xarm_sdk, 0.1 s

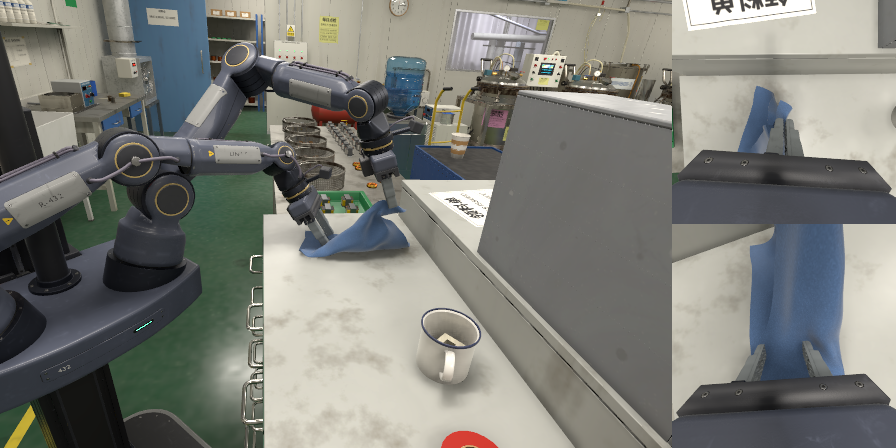R 314 471 20, 49 26 -83, 47 -88 0, 52. L 459 508 144, 27 21 -94, 63 -78 1, 3. Camera 790 -213 456, -50 75 -43, 82 57 6
right.set_servo_cartesian([313.8, 471.2, 19.6, -180.0, -33.9, 27.8])
right.set_gripper_position(403)
left.set_servo_cartesian([458.5, 508.2, 144.2, 179.5, -19.8, 39.1])
left.set_gripper_position(21)

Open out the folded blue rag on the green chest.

right.set_servo_cartesian([313.6, 471.3, 19.6, -179.9, -34.0, 27.9])
left.set_servo_cartesian([458.5, 508.1, 144.3, 179.5, -19.8, 39.1])
left.set_gripper_position(47)
